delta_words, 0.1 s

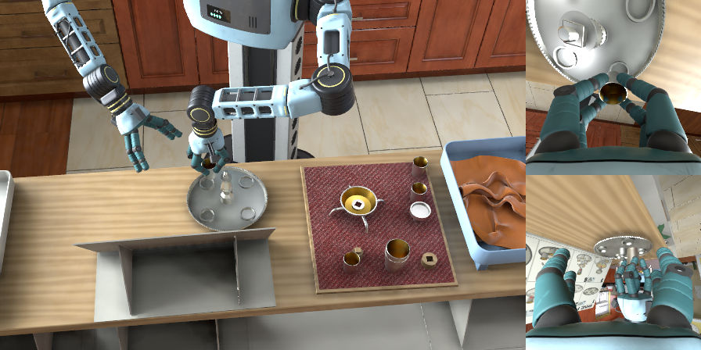R -263 1415 1216, 59 71 -40, 56 0 83, 112, tips 19 -66 131, 19 66 131, -19 66 131, -19 -66 131. L -134 1447 1194, 1 100 0, -96 1 -29, 9, tips 19 12 130, 19 -14 130, -19 -15 130, -19 14 130. Base. Camera 1525, 0 78 63, 100 0 0

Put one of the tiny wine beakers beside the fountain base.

R right 0t500500500i500500500m500500500r500500500 L left 5 down 10 near 6 tipaway 0 close 9t499492497i501512495m502515494r502487495 B500500500
